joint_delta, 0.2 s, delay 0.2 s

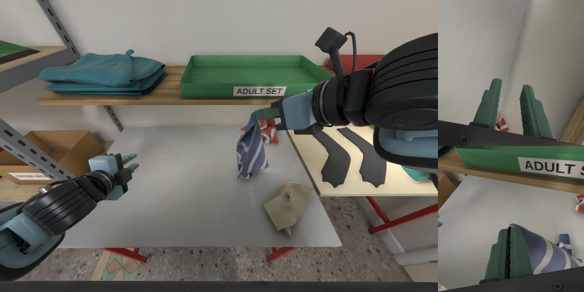R joints 100 42 -46 135 63 -83 -132, 477 -96 1121, 64 51 -57, 58 -81 -7, 2. L joints 39 57 -25 143 11 -73 -33, 486 276 937, 88 -4 -48, 48 0 88, 24. Torso joints 400. Base. Head 0 46. Camera 197 0 1305, 70 0 -72, 0 -100 0

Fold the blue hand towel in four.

R562472544451570551389498 E500500
